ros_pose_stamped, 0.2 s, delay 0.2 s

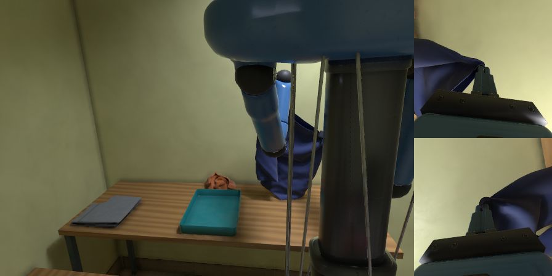R 668 -115 381, 98 0 -20, -19 37 -91, 4. L 704 145 601, 90 20 -39, 42 -17 89, 1. Base. Camera -696 204 746, 95 20 -25, 19 -98 -7
right_pose: {position: {x: 0.6678, y: -0.1149, z: 0.3809}, orientation: {x: -0.436, y: 0.642, z: -0.353, w: 0.523}}
right_gripper: {position: 0.0040}
left_pose: {position: {x: 0.7039, y: 0.1451, z: 0.6006}, orientation: {x: 0.602, y: 0.578, z: 0.470, w: 0.289}}
left_gripper: {position: 0.0012}
base: {forward: 0.0000, left: 0.0000, turn_left: 0.000}

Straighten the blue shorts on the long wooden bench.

right_pose: {position: {x: 0.6772, y: -0.1339, z: 0.4126}, orientation: {x: -0.460, y: 0.633, z: -0.365, w: 0.504}}
right_gripper: {position: 0.0064}
left_pose: {position: {x: 0.7076, y: 0.1481, z: 0.6000}, orientation: {x: 0.598, y: 0.577, z: 0.462, w: 0.311}}
left_gripper: {position: 0.0003}
base: {forward: 0.0001, left: 0.0001, turn_left: 0.000}
